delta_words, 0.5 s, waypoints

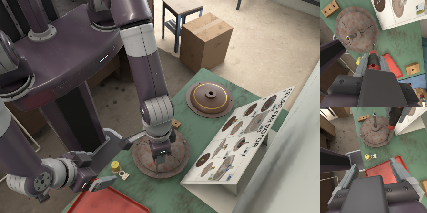R -174 659 274, 39 82 42, 73 0 -68, 94. L -7 661 320, 0 100 0, 25 0 -97, 33. Base. Camera 865, 0 80 60, 100 0 0

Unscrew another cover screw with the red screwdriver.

R right 0 L left 1 up 1 near 6 cw 45 close 10 B500500500
